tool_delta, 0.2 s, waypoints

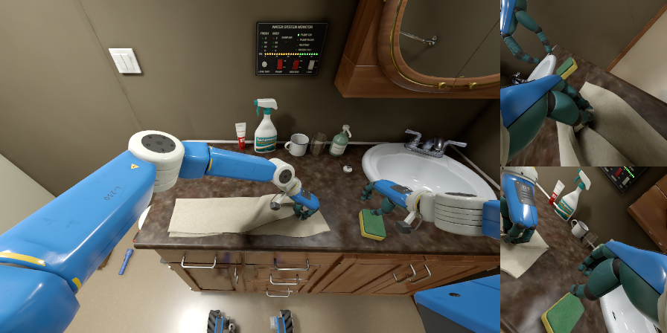R 370 503 324, -3 99 17, -16 -17 97, 32, tips 15 23 125, 21 71 125, 4 70 125. L 182 601 340, 0 100 0, -99 0 16, 0, tips 15 -37 125, 22 -48 125, 5 -48 126. Base. Head 0 46. Camera 1453, 0 72 70, 100 0 0

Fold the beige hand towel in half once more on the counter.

R500500500501500500499t500500500i500500500m500500500 L499486460500500480500t505465482i496521488m501512492 B500500500 E502500
